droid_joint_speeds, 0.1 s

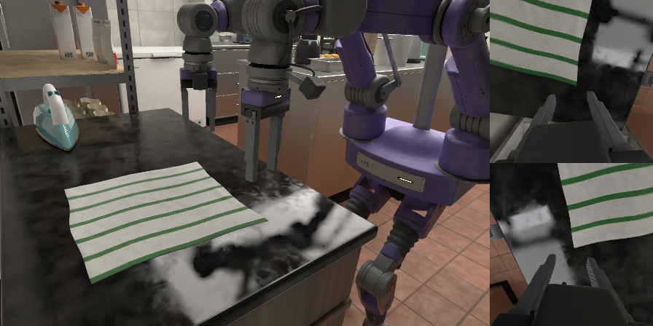R joints 2 32 87 0 80 -71, 574 -201 899, 0 0 -100, 93 -37 0, 50. L joints -9 40 80 -2 80 -66, 603 81 909, 0 1 -100, -97 -26 0, 50. Torso joints 230. Camera 918 451 1140, -55 -73 -42, -81 58 4

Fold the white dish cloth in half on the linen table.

[-0.03, 0.27, -0.01, 0.00, 0.04, -0.54, 0.37, -0.02, 0.11, 0.20, -0.01, 0.02, -0.47, 0.37, 0.000]
